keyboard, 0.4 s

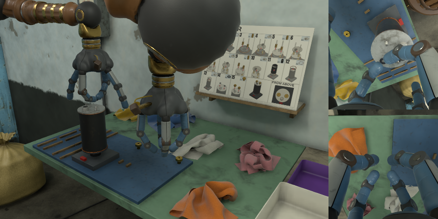R -3 371 730, 0 100 0, -12 0 99, 30, tips 0 -25 179, 24 0 178, 0 25 178, -25 0 178. L -237 302 950, 0 100 1, -40 1 -91, 9, tips 0 14 163, 116 0 177, 0 -14 163, -115 0 177. Base. Camera 540, 0 33 94, 100 0 0

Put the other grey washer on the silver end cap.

R> x1 L> d3 f6 s23 q1 x9
